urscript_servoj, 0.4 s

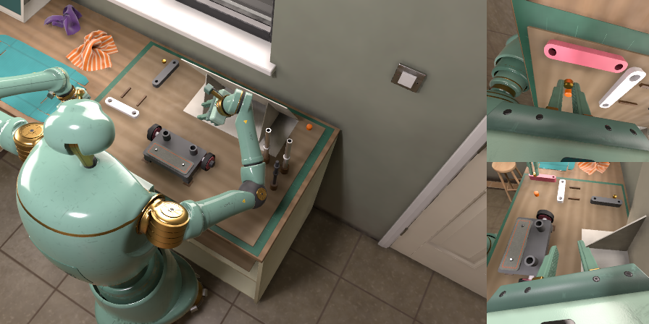R joints 67 25 -39 95 -125 107 91, 529 -46 990, -4 72 -70, 95 25 21, 38. L joints 84 96 -90 128 122 -78 -42, 332 356 870, 0 -34 -94, 100 -1 0, 17. Torso joints 259. Base. Camera -167 -631 2248, 41 25 -88, 52 -85 0
servoj([1.1722, 0.4391, -0.6793, 1.6533, -2.1842, 1.8606, 1.5848]) # right
rq_move(167) # right
servoj([1.4720, 1.6834, -1.5653, 2.2419, 2.1231, -1.3627, -0.7250]) # left
rq_move(215) # left
set_torso([0.259])
set_base([0.000, 0.000, 0.0000])

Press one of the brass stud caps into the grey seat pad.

servoj([1.1745, 0.4394, -0.6786, 1.6543, -2.1839, 1.8621, 1.5859]) # right
servoj([1.6011, 1.4480, -1.6270, 2.3354, 2.0968, -1.4349, -0.5310]) # left
rq_move(255) # left
set_torso([0.258])
set_base([0.000, 0.000, -0.0001])
